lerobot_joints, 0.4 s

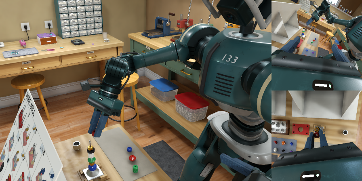R joints 70 23 -65 103 -125 88 42, 517 -20 166, 43 23 -87, 48 -88 0, 18. L joints -7 42 38 112 127 -93 134, 337 314 246, 24 -96 -17, -95 -27 17, 110. Torso joints 430. Base. Camera 597 636 630, -28 -85 -44, -95 31 0
{"right_j1.pos": 70.4, "right_j2.pos": 23.4, "right_j3.pos": -65.5, "right_j4.pos": 103.1, "right_j5.pos": -124.6, "right_j6.pos": 88.0, "right_j7.pos": 41.6, "right_grip.pos": 17, "left_j1.pos": -6.7, "left_j2.pos": 42.5, "left_j3.pos": 37.6, "left_j4.pos": 112.0, "left_j5.pos": 127.5, "left_j6.pos": -93.2, "left_j7.pos": 134.3, "left_grip.pos": 100, "t1.pos": 430.4, "forward.pos": 0.0, "left.pos": 0.0, "turn_left.pos": 0.0}

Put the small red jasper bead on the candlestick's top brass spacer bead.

{"right_j1.pos": 71.0, "right_j2.pos": 21.0, "right_j3.pos": -66.0, "right_j4.pos": 97.9, "right_j5.pos": -125.1, "right_j6.pos": 86.2, "right_j7.pos": 39.4, "right_grip.pos": 9, "left_j1.pos": -6.7, "left_j2.pos": 42.4, "left_j3.pos": 37.6, "left_j4.pos": 112.0, "left_j5.pos": 127.5, "left_j6.pos": -93.2, "left_j7.pos": 134.3, "left_grip.pos": 100, "t1.pos": 430.4, "forward.pos": 0.0, "left.pos": 0.0, "turn_left.pos": 0.0}
